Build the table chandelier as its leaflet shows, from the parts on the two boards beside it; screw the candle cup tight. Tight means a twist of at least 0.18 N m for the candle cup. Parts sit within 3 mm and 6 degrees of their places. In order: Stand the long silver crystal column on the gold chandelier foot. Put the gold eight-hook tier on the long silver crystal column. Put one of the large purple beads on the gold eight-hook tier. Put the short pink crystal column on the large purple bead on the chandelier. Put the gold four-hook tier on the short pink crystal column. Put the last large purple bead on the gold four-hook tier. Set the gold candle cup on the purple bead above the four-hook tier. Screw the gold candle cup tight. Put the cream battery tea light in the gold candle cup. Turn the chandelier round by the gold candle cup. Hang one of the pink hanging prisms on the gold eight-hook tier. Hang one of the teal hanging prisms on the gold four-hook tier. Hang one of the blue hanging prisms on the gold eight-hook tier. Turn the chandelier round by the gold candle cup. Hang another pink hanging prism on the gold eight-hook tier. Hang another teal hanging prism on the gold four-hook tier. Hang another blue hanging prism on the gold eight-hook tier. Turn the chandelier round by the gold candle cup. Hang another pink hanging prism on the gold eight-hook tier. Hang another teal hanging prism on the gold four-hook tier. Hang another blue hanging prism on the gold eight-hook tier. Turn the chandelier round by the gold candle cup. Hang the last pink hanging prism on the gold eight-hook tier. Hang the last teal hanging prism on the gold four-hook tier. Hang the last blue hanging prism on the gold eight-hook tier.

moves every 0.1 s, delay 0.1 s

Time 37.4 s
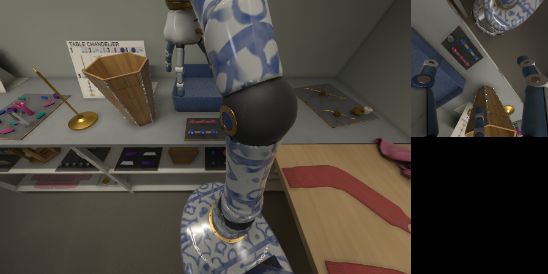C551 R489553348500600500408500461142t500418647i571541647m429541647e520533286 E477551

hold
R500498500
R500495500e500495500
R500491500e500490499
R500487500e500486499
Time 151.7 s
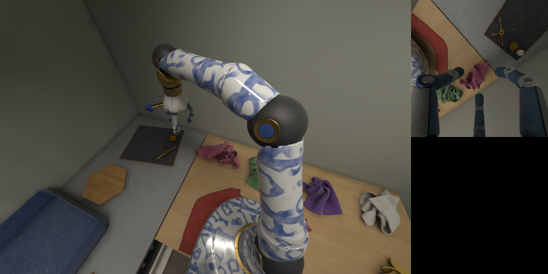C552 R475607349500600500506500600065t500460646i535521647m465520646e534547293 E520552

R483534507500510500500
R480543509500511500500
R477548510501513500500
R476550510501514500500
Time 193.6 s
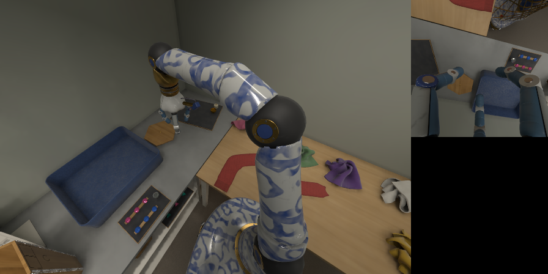C552 R473605348500600500424500435067t500459647i536521646m464521646e533547293 E520552

B546501478
B547501478
B546501478
B545501478
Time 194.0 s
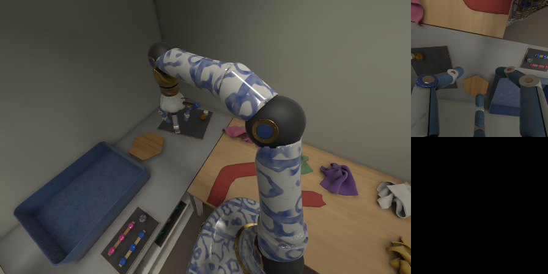C552 R473605348500600500424500435067t500459647i536521646m464521646e533547293 E520552

B544501479
B541501481
B538501482
B535501483
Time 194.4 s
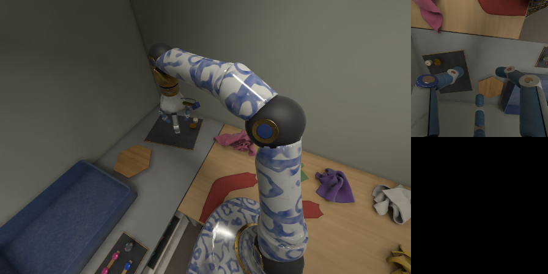C552 R473605348500600500424500435067t500459647i536521646m464521646e533547292 E520552

B531501486
B527501488
B521501490
B516501492
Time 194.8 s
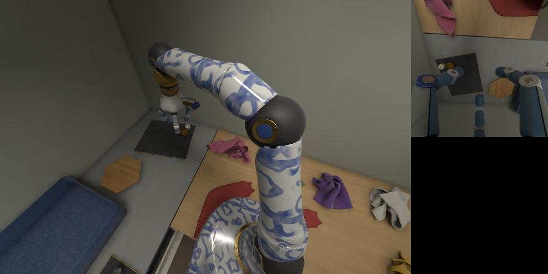C552 R473605348500600500424500435067t500459647i536521646m464521646e533547292 E520552

B512500494
B506500497
hold
hold
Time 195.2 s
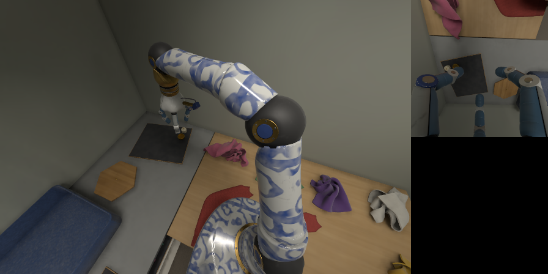C552 R473605348500600500424500435067t500459647i536521646m464521646e533547292 E520552

hold
hold
hold
hold
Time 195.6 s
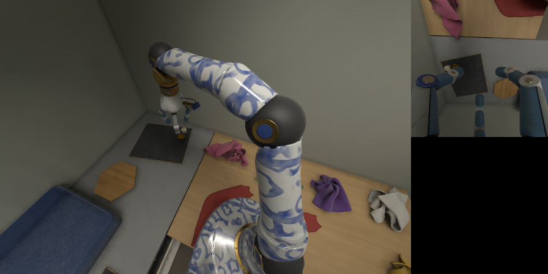C552 R473605348500600500424500435067t500459647i536521646m464521646e533547292 E520552

B503501499
B511504498
B521507496
B528509495
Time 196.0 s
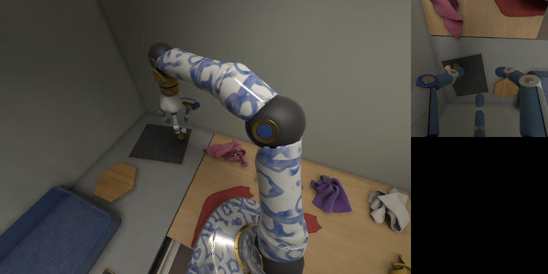C552 R473604348500600500424500435067t500459647i536521646m464521646e533547293 E520552

B528509495
B523507496
B512504498
hold
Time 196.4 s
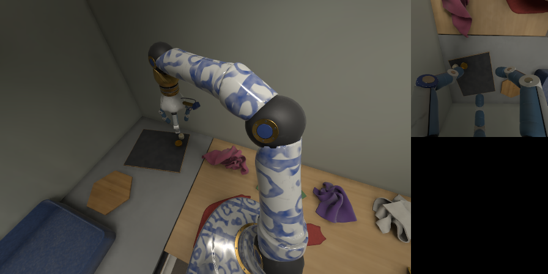C552 R473605348500600500424500435067t500459647i536521646m464521646e533547292 E520552

hold
hold
hold
hold
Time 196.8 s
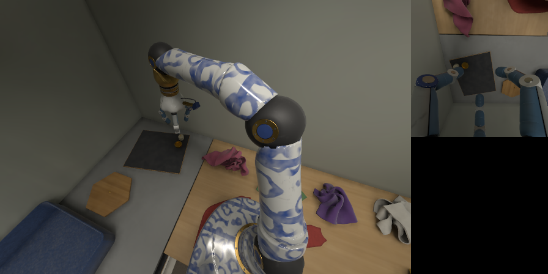C552 R473605348500600500424500435067t500459647i536521646m464521646e533547293 E520552

hold
hold
R499506503
R497515507500501500500
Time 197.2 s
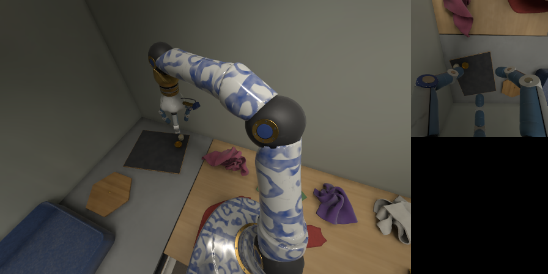C552 R473605348500600500424500435067t500459647i536521646m464521646e533547293 E520552

R494529513500503500500
R491541519500504500500
R489549523500504500500
R488554525500504500500
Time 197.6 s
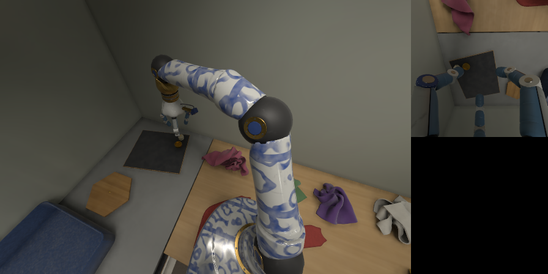C552 R470616353500600500421500438067t500459647i536521646m464521646e530551298 E520552

R488556526501505500500
R488556526501505500500
R488556526501504501500
R488555526501504501500
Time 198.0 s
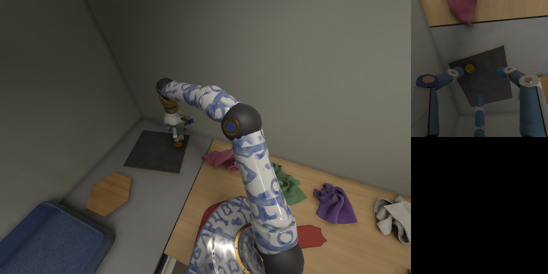C552 R465640364501600499417500444067t500459647i536521646m464521646e523565309 E520552

R488556526501505500500
R488554525501505500500
R490547522502504501500
R492536518502503501500
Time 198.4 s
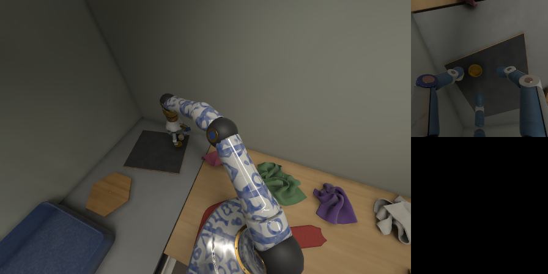C552 R460664375501600498414500449067t500459647i536521646m464521646e514586318 E520552

R495523511
R497511506501501500500
R499503502
R499501501
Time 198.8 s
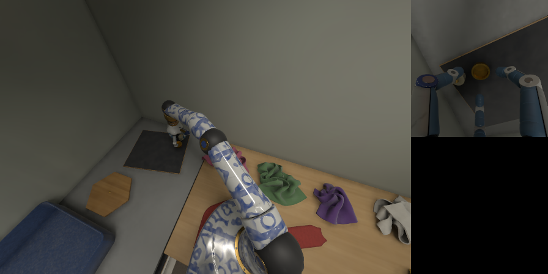C552 R458675380500600499412500452067t500459647i536521646m464521646e509599319 E520552

hold
hold
hold
hold
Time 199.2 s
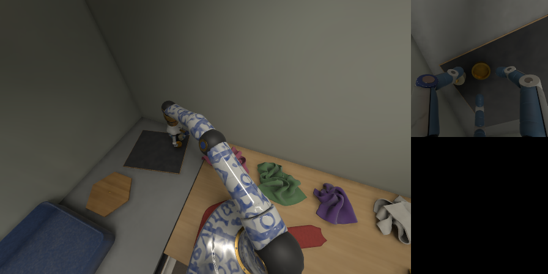C552 R457676381500600500412500452067t500459647i536521646m464521646e509600319 E520552

hold
R500504499
R499510498
R498518498
R498524499t500502500i498499500m502499500
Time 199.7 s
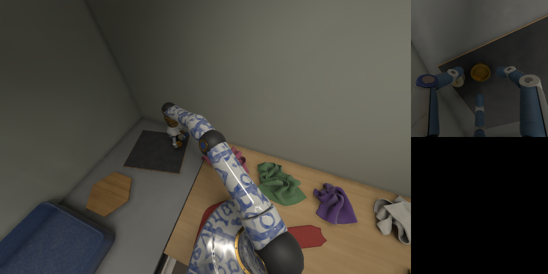C552 R457679380500600500412500452067t500459647i536521646m464521646e509600319 E520552

R499524500t500503500i496497500m504497500
R500518500t500502500i499499500m501499500
R500511499t500503500i497498500m503498500
R500506500t500501500i500499500m500500501
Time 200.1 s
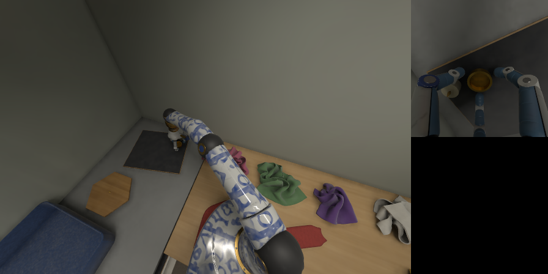C552 R457688380500600500412500452062t500461647i534519646m467520646e507606320 E520552

Ri500499500
R500500500i501500500m499500500
Rt500503500i498499500m503498500
Rt500509500i493496500m508495499
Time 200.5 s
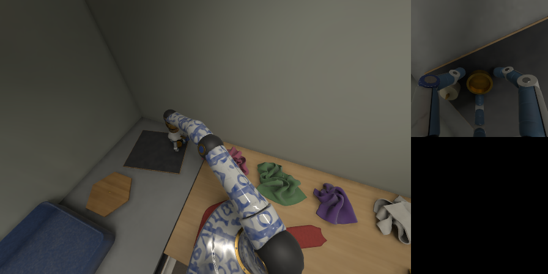C552 R456689380500600500412500452061t500462647i533519646m467519647e507607320 E520552

Rt500512500i490495500m511494500
Rt500505500i495498500m504498500
Rt500504499i495497499m506497499
Rt500507497i491495497m510494496
Rt500511496i487492495m515491494
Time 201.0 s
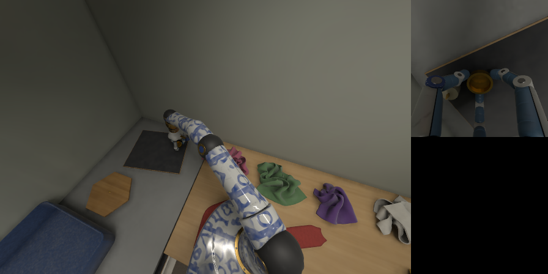C552 R456689380500600500412500452043t500471646i526515646m474515647e507607320 E520552

Ri487493495
hold
Rm513492495
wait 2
R501495499
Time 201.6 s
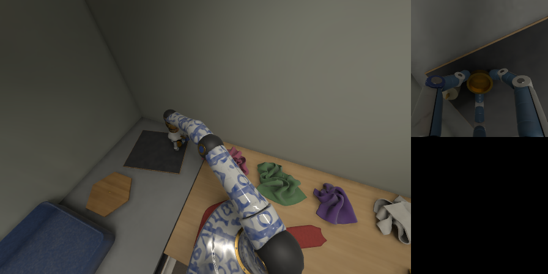C552 R456689380500600500412500452041t500472646i525514646m475514646e507607320 E520552

R501488498
R503475496500498500500
R505463492500495500500
R508452483500490500500
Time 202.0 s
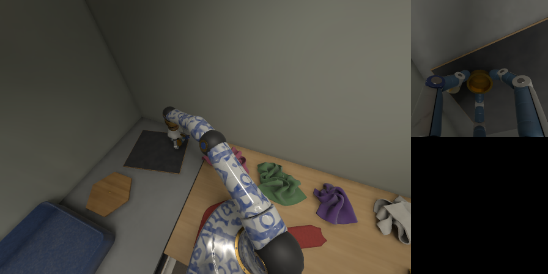C552 R457681379500600500413500450041t500472646i525514646m475514646e509601320 E520552

R510447476499486500500
R512445473499484500500
R513445473499483500500
R513444473499483500500
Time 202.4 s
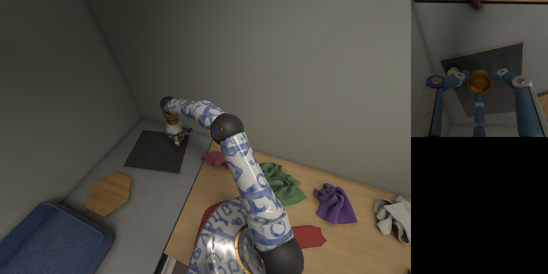C552 R462659369500600501425500433041t500472646i525514646m475514646e518578315 E520552

R512444472499483500500
R512445472499483499500e521467480
R512445473499483499500
R512445473499483499500
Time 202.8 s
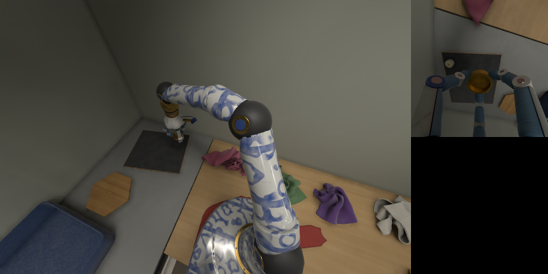C552 R467635357500600501445501417041t500472646i525514646m475514646e528560306 E520552

R512445472499483500500
R512447474499484500500
R511453477498485499500
R507467484498490499500
